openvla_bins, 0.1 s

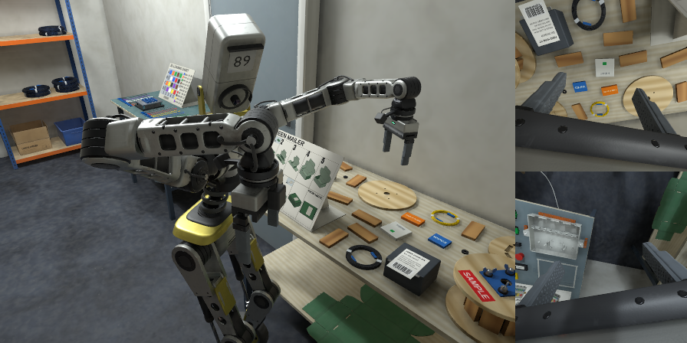R 4 121 669, 2 89 46, 44 -42 79, 110. L 431 -53 1135, 2 89 45, -22 -44 87, 93. Base. Camera 1620, -2 -89 -46

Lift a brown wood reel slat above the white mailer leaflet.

128 128 128 128 128 128 255 133 125 137 128 123 126 216 128 128 128
